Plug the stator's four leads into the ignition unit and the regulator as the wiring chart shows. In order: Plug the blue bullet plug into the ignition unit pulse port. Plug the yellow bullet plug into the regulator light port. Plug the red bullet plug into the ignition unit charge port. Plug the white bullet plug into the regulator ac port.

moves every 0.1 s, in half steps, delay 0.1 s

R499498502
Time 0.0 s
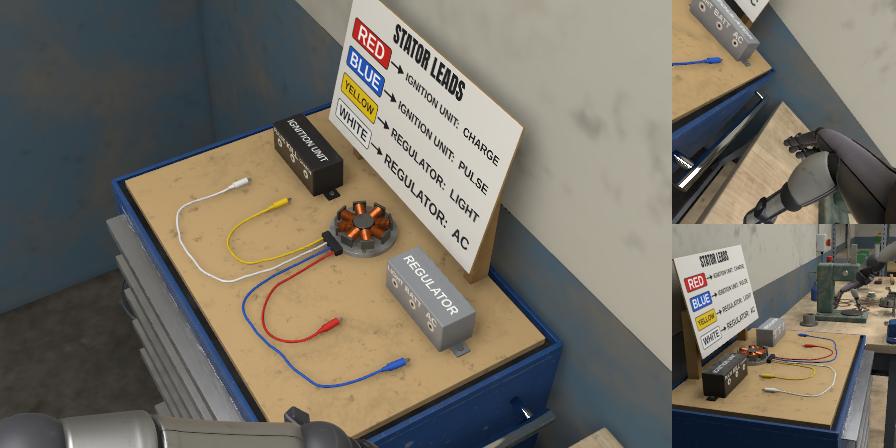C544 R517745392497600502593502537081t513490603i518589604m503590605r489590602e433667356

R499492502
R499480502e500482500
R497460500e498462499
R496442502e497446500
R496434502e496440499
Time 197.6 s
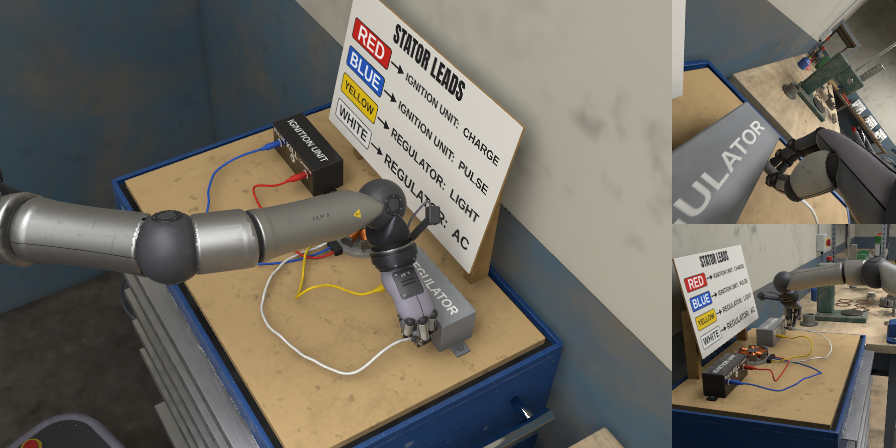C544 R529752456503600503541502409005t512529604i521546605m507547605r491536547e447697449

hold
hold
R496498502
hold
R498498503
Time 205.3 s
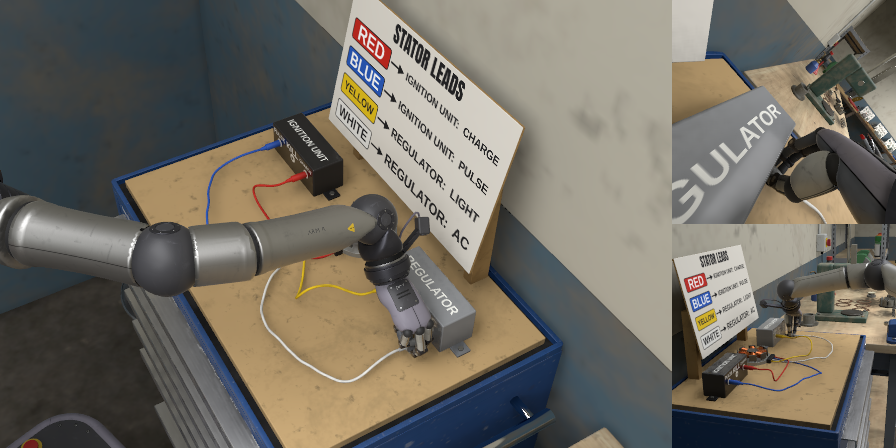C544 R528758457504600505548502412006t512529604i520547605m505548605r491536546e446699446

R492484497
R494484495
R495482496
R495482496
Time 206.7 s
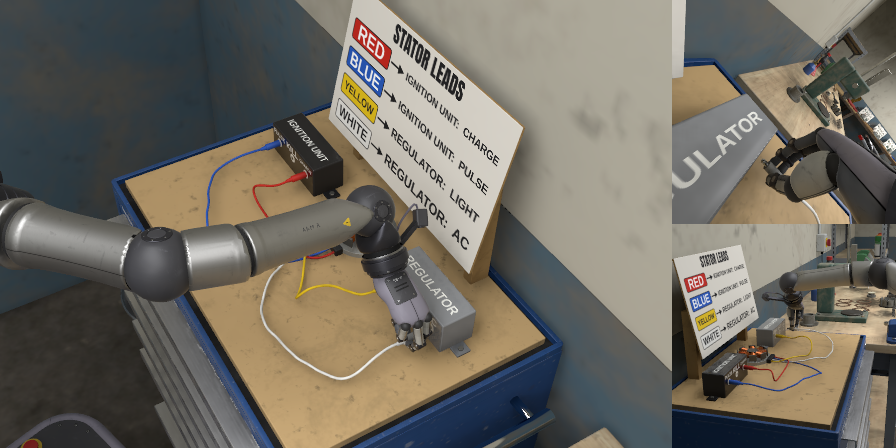C544 R527752455504600505548502412006t512529604i520547605m506548605r491536546e444698443

R502498504
R503496505500500497500
R505496507
R505496507500502497500
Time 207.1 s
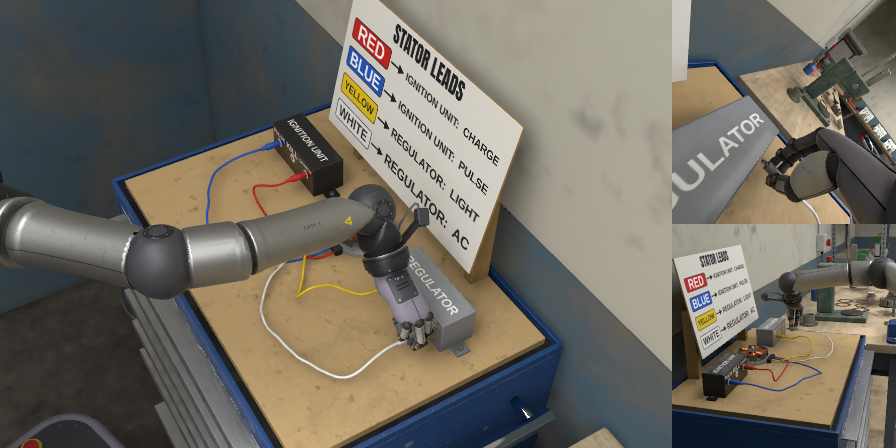C544 R528752456504600504548502412006t512529604i520547605m506548605r491536546e444698444

R505496507
R503498505
R502498504
R500498503
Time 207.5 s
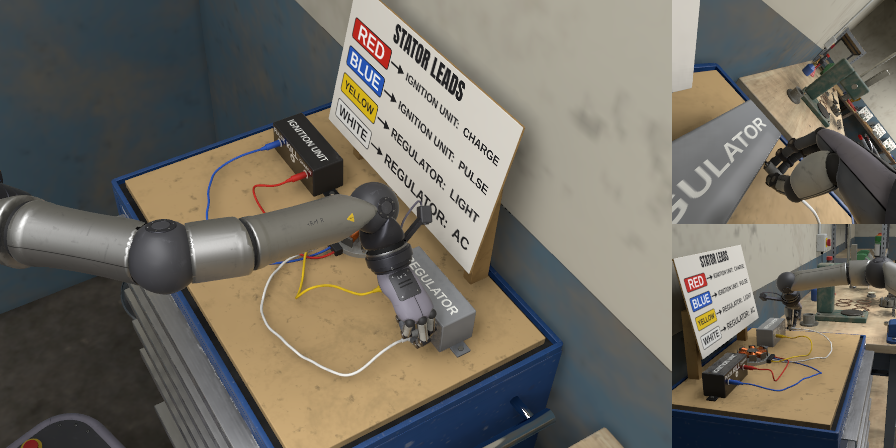C544 R529752457505600504547502412006t512529604i520547605m506548605r491536546e445697445

hold
hold
Rt503517494m499492496
hold
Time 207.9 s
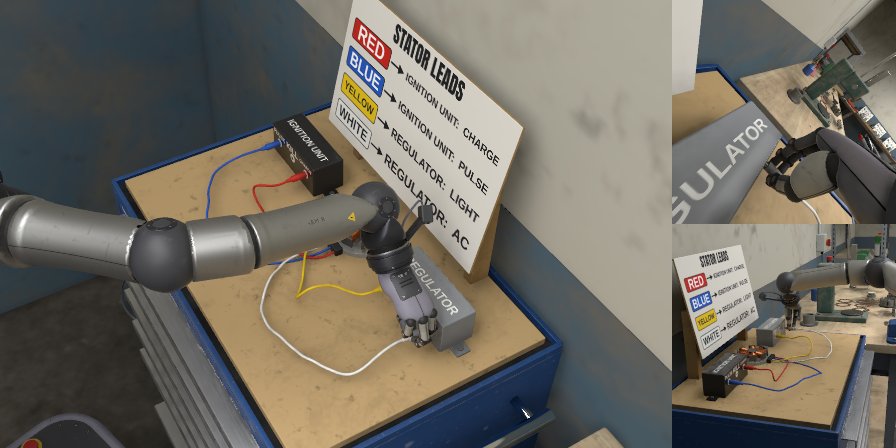C544 R529752457505600504547502412006t512529604i520547605m506548605r491536546e445697446

hold
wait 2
R499498502
R502496501
R503496502
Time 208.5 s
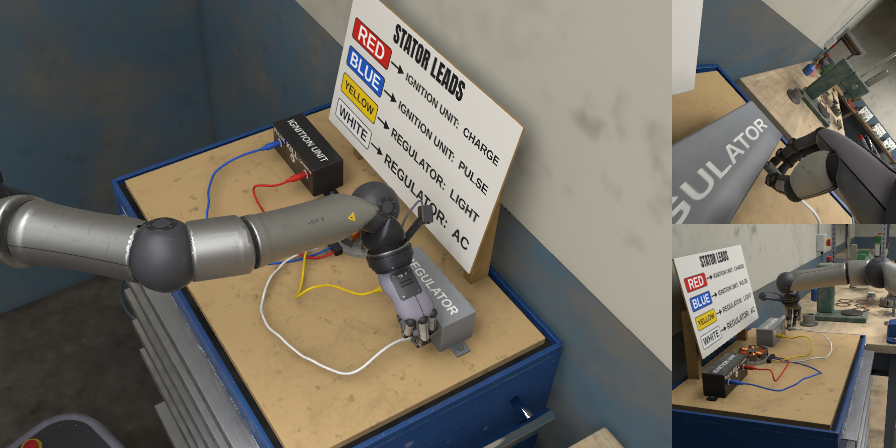C544 R529752457505600504547502412006t513529604i520547605m505548605r491536546e445697446

R505496504
hold
hold
R499498502501500498500
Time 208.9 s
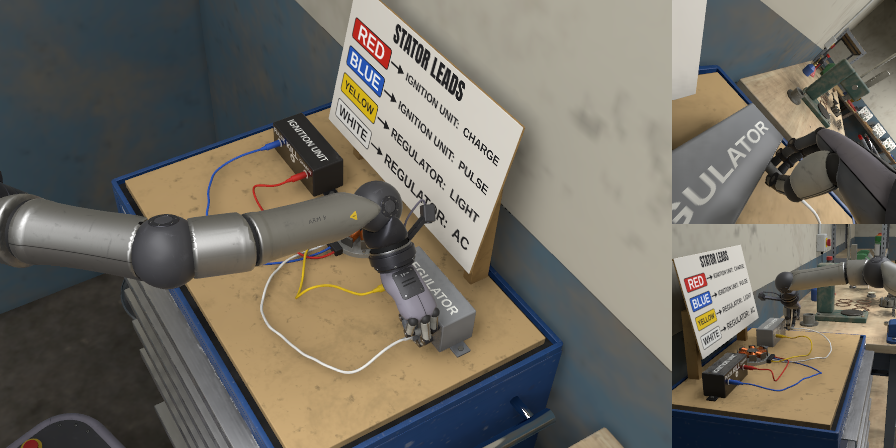C544 R530752457505600504547501412006t513529604i520547605m505548605r491536546e446697447

R499498502
hold
hold
R500498503
hold
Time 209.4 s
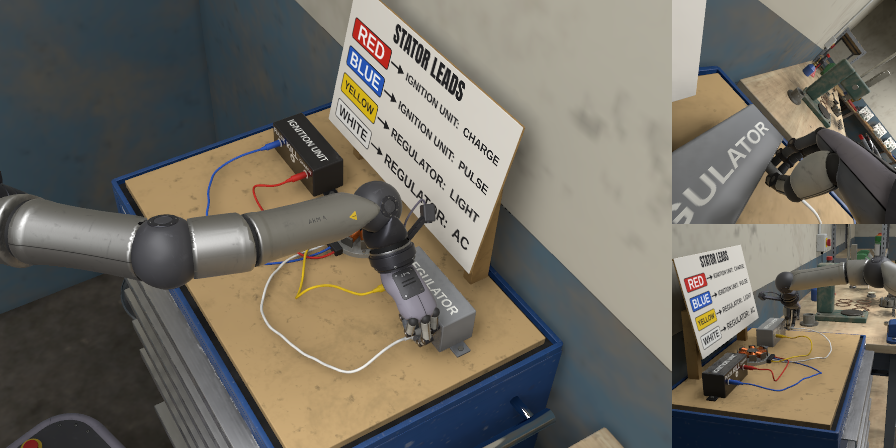C544 R530752457505600505547502412006t513529604i520547605m505548605r491536546e446697447

R502498504
R503498505
hold
hold
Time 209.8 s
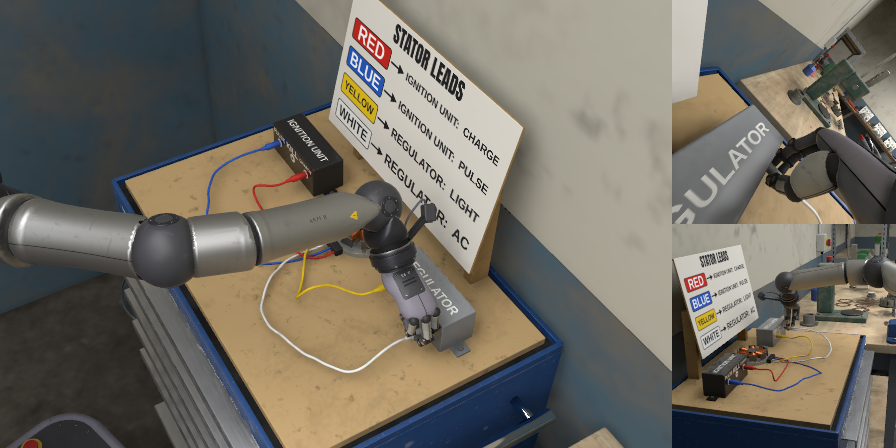C544 R530752457505600505547502412006t512529604i520547605m505548605r491536546e446697448

hold
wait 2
R502500504t504519493m500491496
R503500505
R505500507
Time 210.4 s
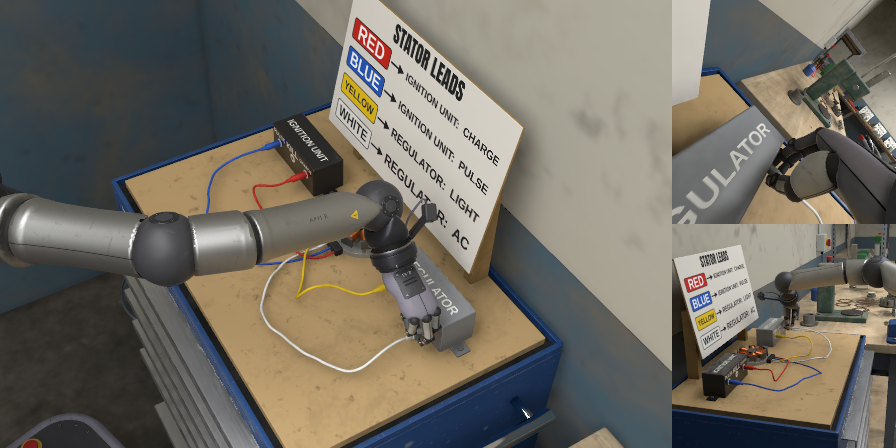C544 R530752458505600505547502412006t512529604i520547605m505548605r491536546e446697448

R505498507i498491497m499491495
R505498507
hold
hold
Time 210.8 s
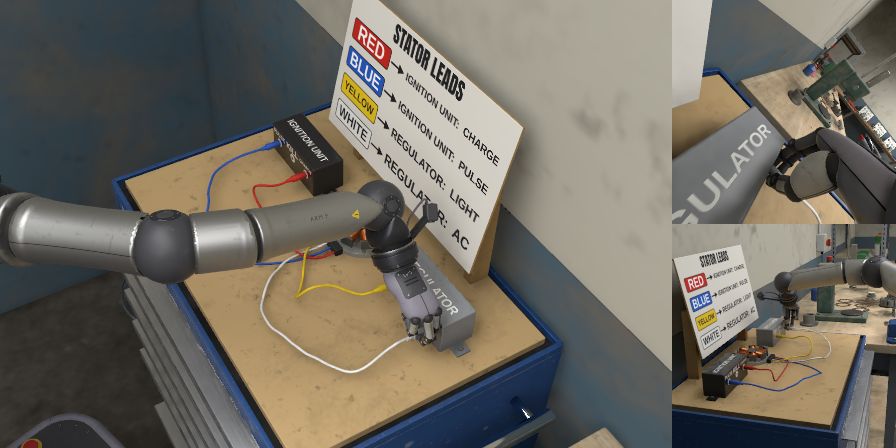C544 R531752458505600505547502412006t512529604i520547605m505548605r491536546e446697449

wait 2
R504500508t505522491i498490496m499489495
R505500509t505523490m499489494
R507500511
R508500512t506523490
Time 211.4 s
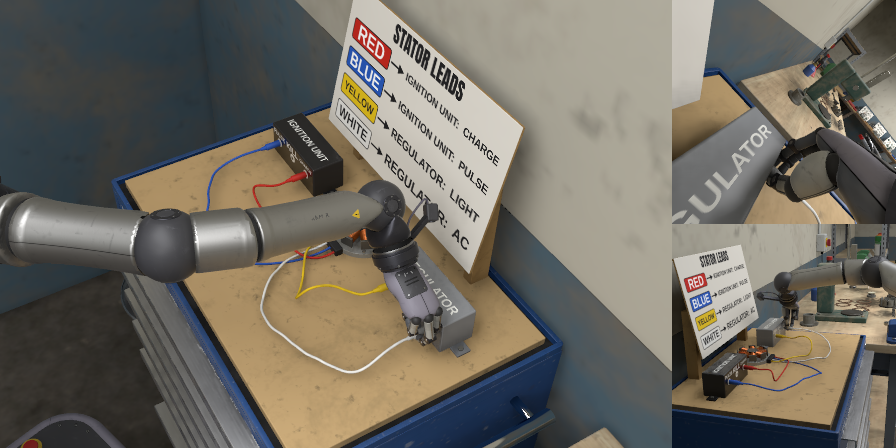C544 R531752458505600505547502412005t511529604i520547605m505548605r491536546e447697450

hold
hold
hold
hold
hold
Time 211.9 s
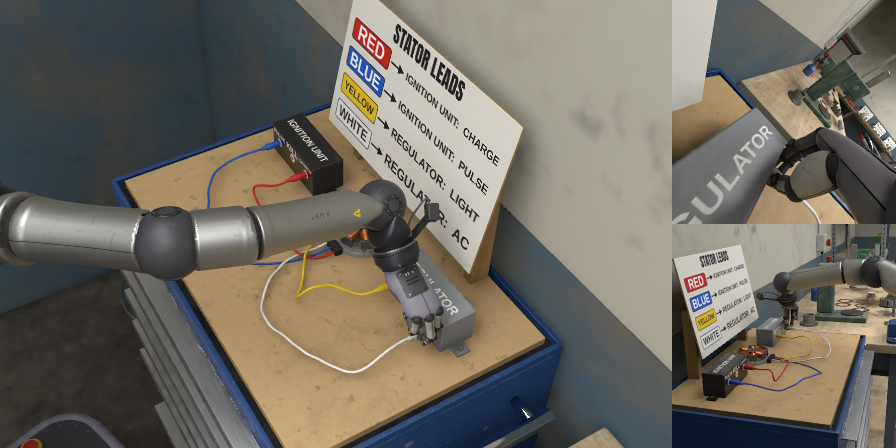C544 R531752458505600505547502412005t511529604i520547605m505548605r491536546e447697451

R507500511
hold
R508500512
R510500513
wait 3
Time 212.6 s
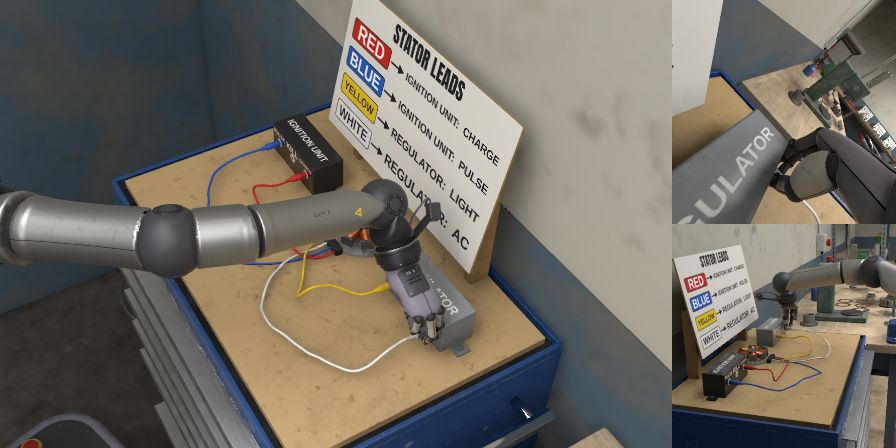C544 R532752458505600505547502412005t511529604i520547605m505548605r491536546e447697451

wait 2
R503500510
R501500508t507523490i498489495
R498500506
R496500505
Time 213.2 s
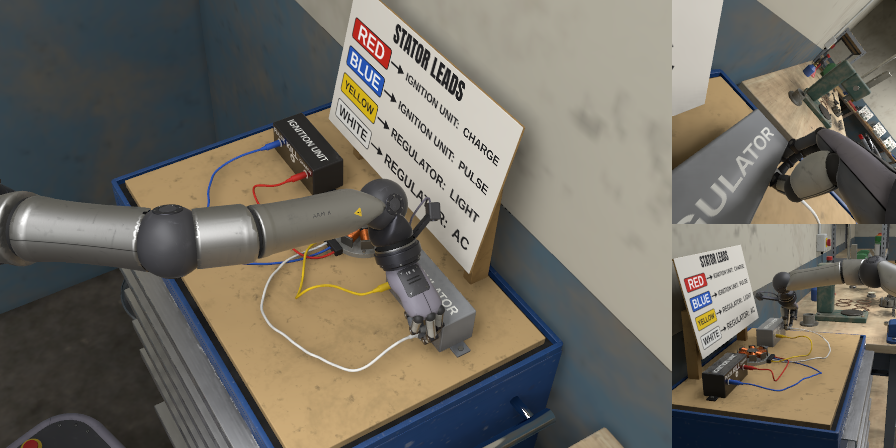C544 R532752458505600505547502412005t512529604i520547605m505548605r491536546e447697451

R495500503
hold
R496500502
hold
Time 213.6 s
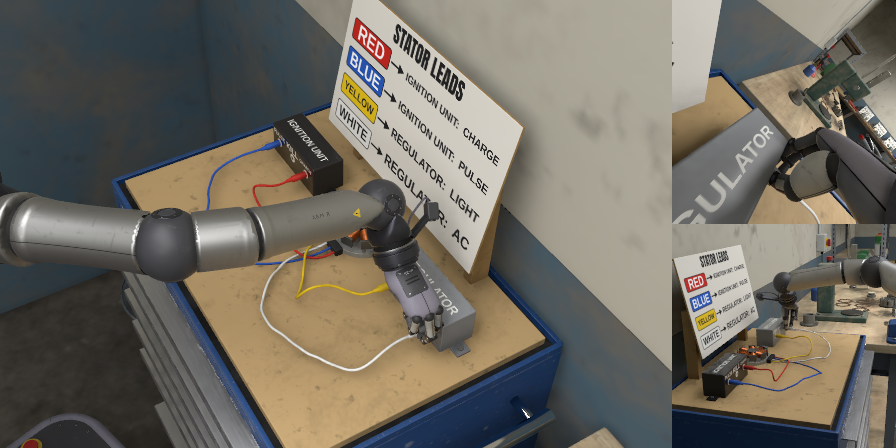C544 R531752458506600505547502412005t514529604i521547605m505547604r491536546e447697450

hold
hold
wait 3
R494498501
R493498499t503522491i496488495m499490495
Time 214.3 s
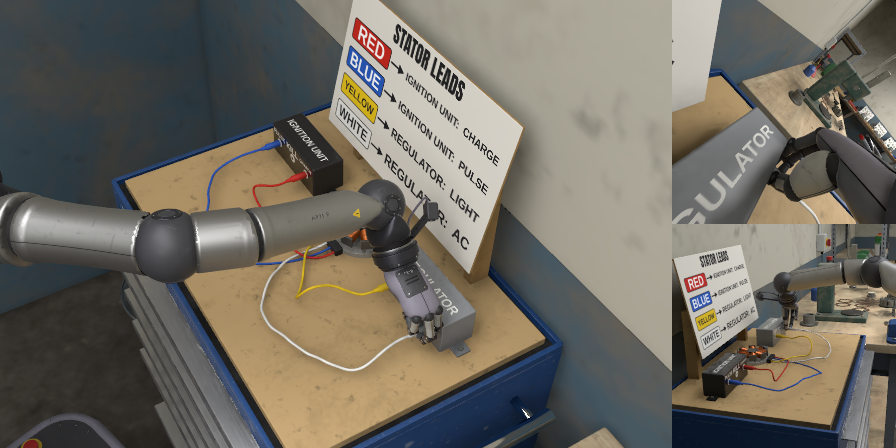C544 R531752458505600505547502412005t514529604i521547605m505547604r491536546e446697449

hold
hold
hold
hold
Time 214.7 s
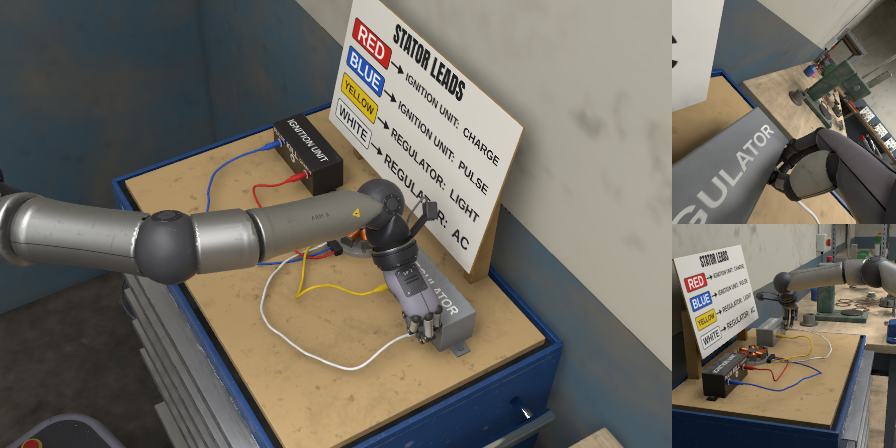C544 R531752459506600505548502412005t514529604i519548605m504547604r491536546e446696448

hold
Rt502522490
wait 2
Rt500511497i499493498m500495498
R495500496t500499500i500499500m500499500
R497500495t500498500i500501500m500501500
Rt500498500i500503500m500503500
R498498496t500497500i500504500m500504500
Rt499494500i500508500m500508500r500499502
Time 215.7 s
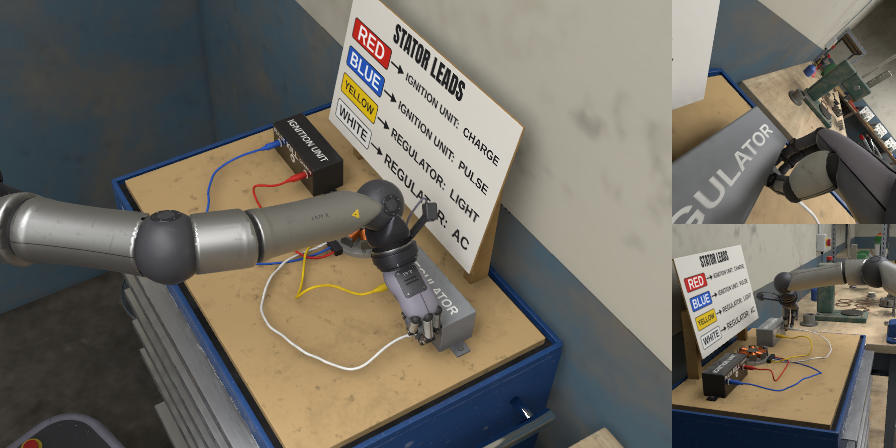C544 R531752458505600505547502412010t515527604i519550606m504549605r491536546e446697448

Rt498494500r500498505
Rt498496500m501505501r500498506
Rt499499500r500498505
Rm501501500r500500504
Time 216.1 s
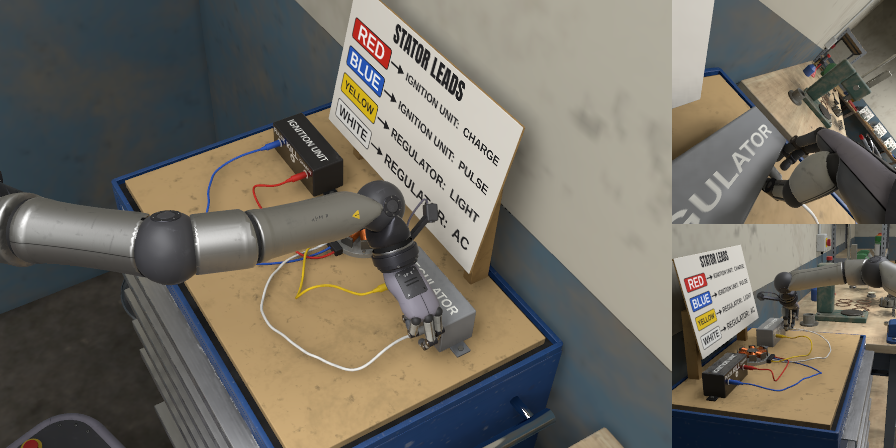C544 R531752458505600505547502412023t513521605i520557606m504556605r491534550e446697449

R497494500r500500503
R496490499
R491482498
R490476497
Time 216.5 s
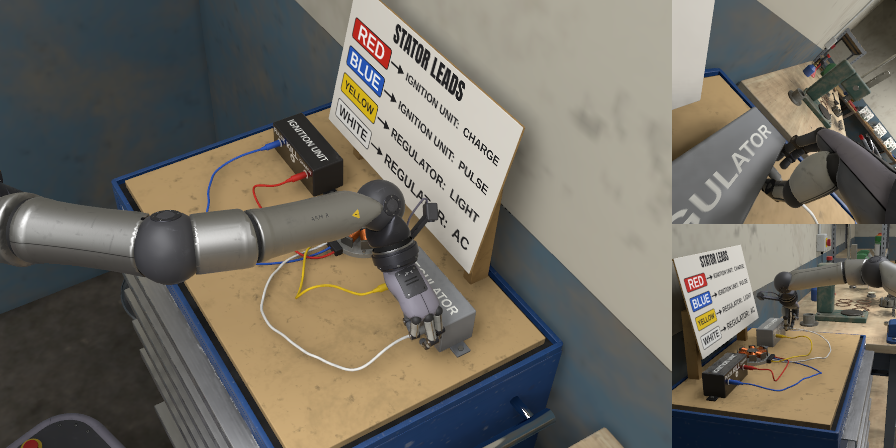C544 R531751458505600505547502412023t513521605i520557606m505557605r491534555e446696448

R490472497
R490472497
R492474497
R492476497
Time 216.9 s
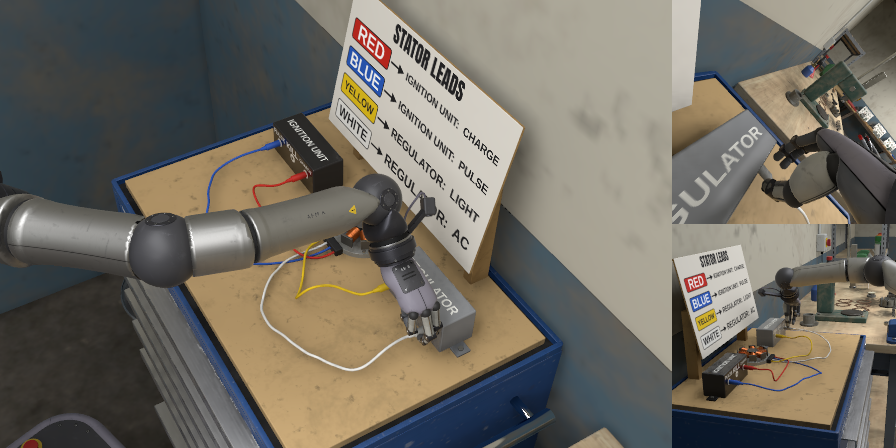C544 R530748457505600505547502412023t513521605i520557606m505557605r491534555e445696446

R494482498
R494486498
hold
hold
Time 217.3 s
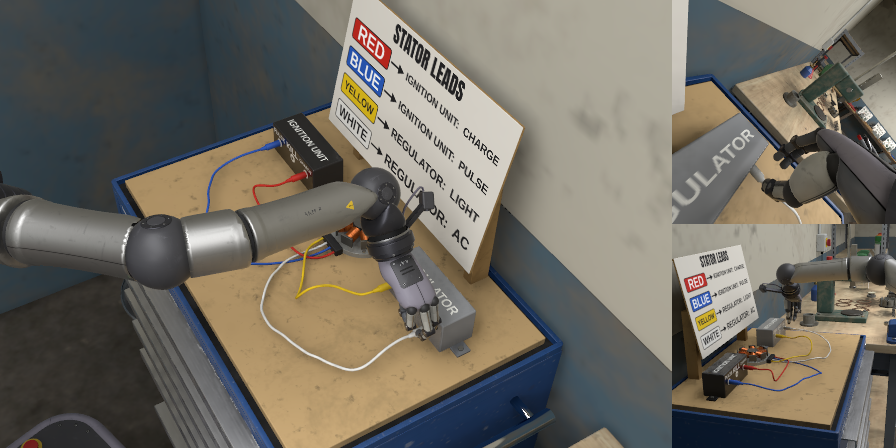C544 R529745457505600505547502412023t513521605i520557606m505557605r491534555e445695445

hold
R491488498t500496500i500504500m500504500
R484474495500498500500t500488500i500512500m500513500
R473458489499496502500t500480500i500520499m500520500
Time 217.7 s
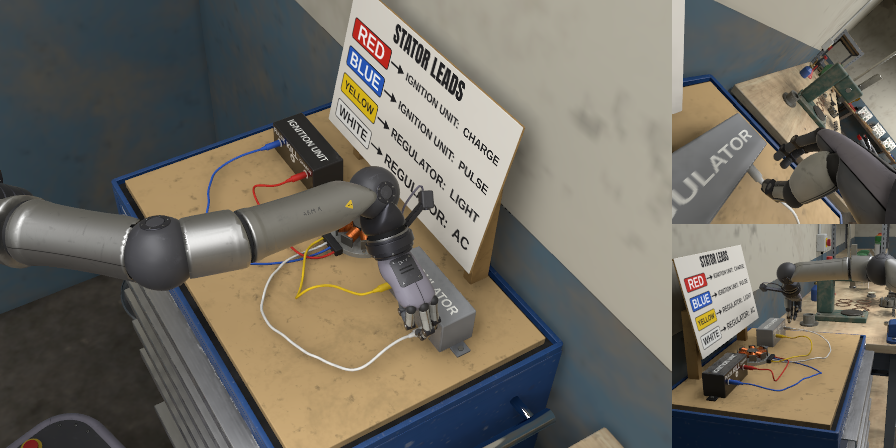C544 R528744456505600505547502412027t513520605i520559606m505559605r491534555e444695445

R464446484499494502500t500480500i500519499m500520500
R457442481499494502500
R453444478499492502500i500506500
R449448477499490502500
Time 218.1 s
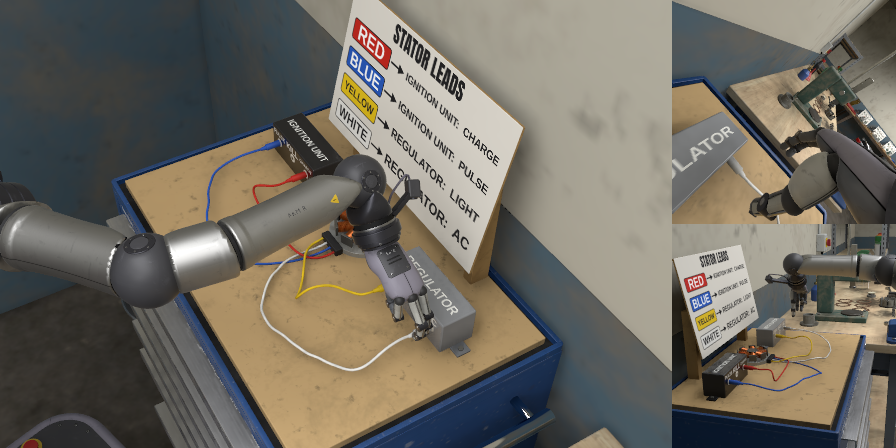C544 R523736454505600505550502413068t513499605i520579605m505580605r491534555e441696439

R447452476499488502500
R445456476499488502500
R443456475499486502500
R440458473499486502500e480562471
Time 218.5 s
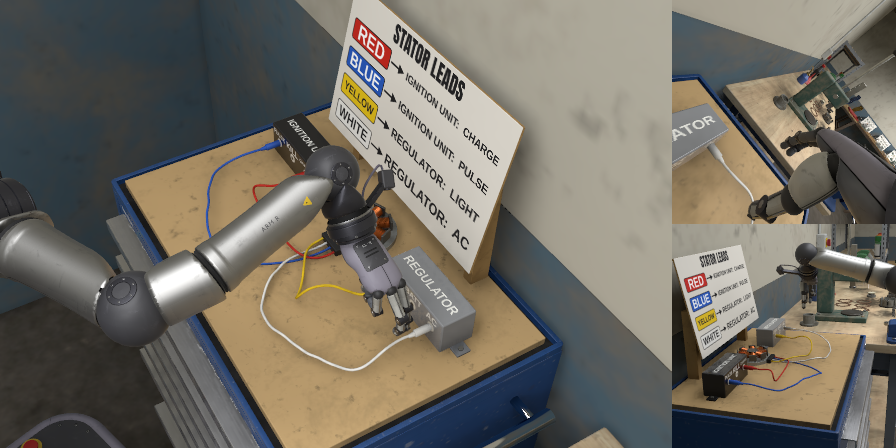C544 R515728450504600504556502417070t513498605i520581605m505581605r491534555e438704431

R438460471499486502500e477548471
R444468474498488503500e475524470
R450472476498490503500e474506469
R458476479499492502500e472494468
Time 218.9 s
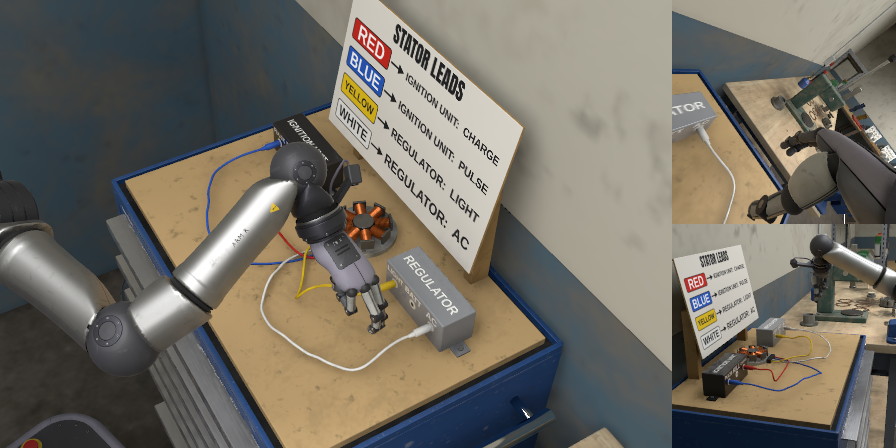C544 R506723446503600504562502421070t513498605i520581605m505581605r491534555e434713426

R453474478499492502500e467488464
R446472475499490502500
R434470471497488500500
R428470468499486502500
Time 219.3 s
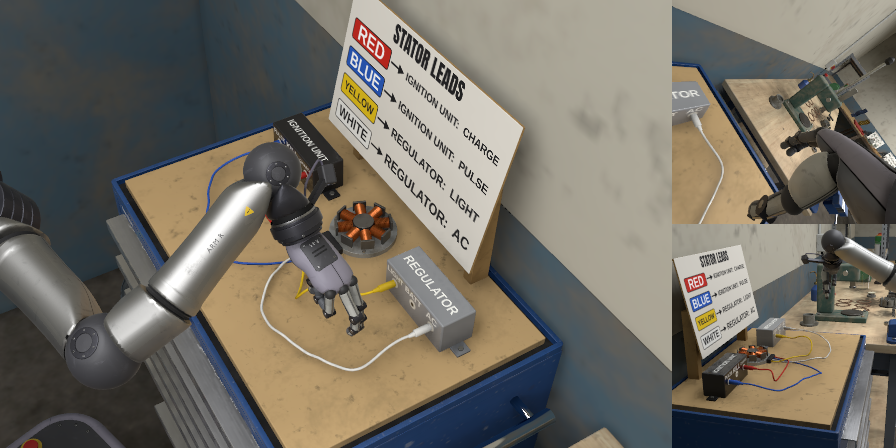C544 R499719442501600504566502425070t513498605i520581605m505581605r491534555e429712421

R429476467499486502500
R438480471499488502500e441484458
R452488477499492502500e451484466
R464492484499494502500e458484472
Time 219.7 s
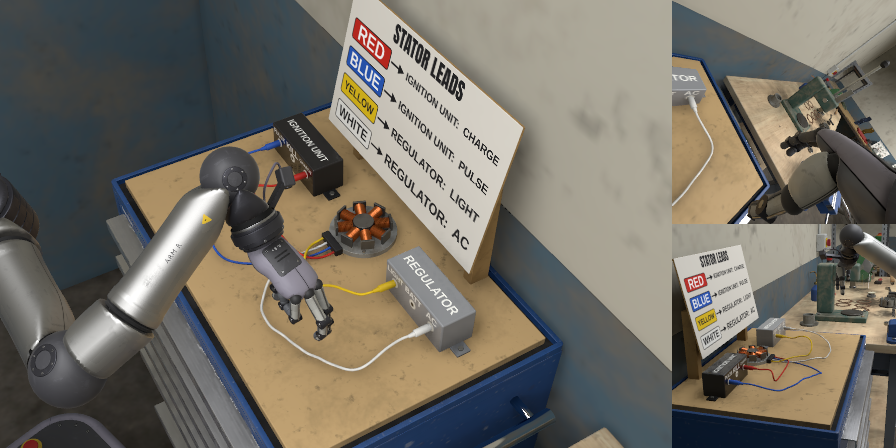C544 R488716437501600503571501430070t513498605i520581605m505581605r491534555e420711414

R476496491
hold
hold
hold
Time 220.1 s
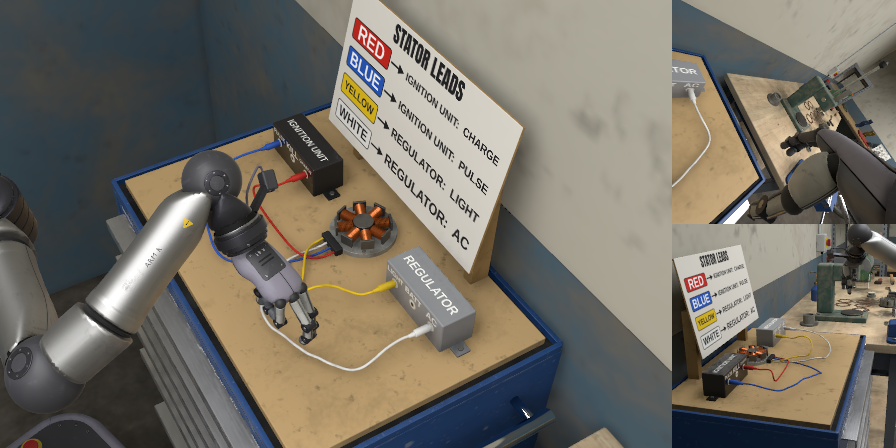C544 R484715435500600503572502431070t513498605i520581605m505581605r491534555e414709411

hold
hold
hold
hold
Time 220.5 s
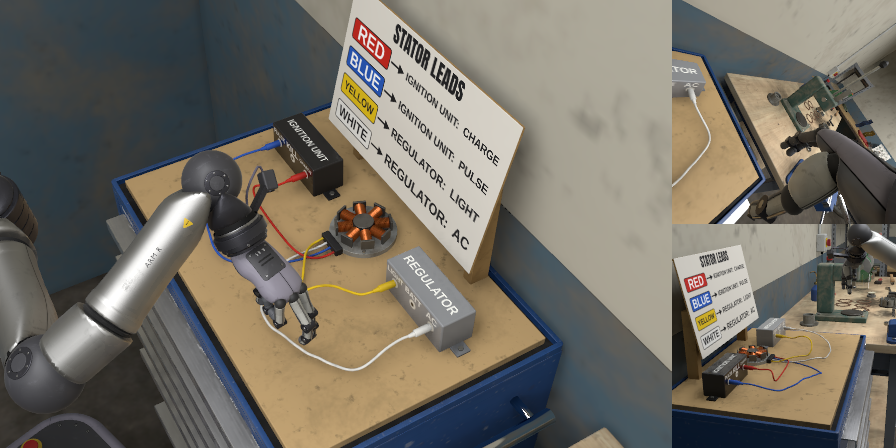C544 R484715435500600503572502431070t513498605i520581605m505581605r491534555e414709411

R499498504
hold
hold
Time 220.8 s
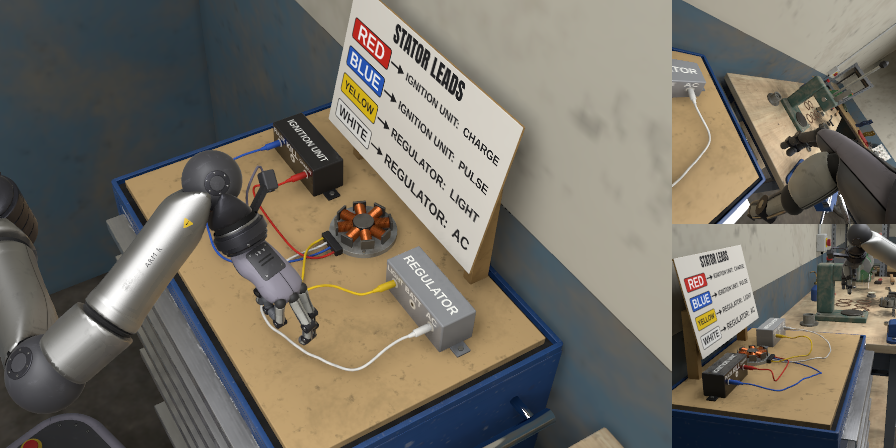C544 R484715435500600503572502431070t513498605i520581605m505581605r491534555e414709411

R500500503
hold
hold
hold
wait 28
done
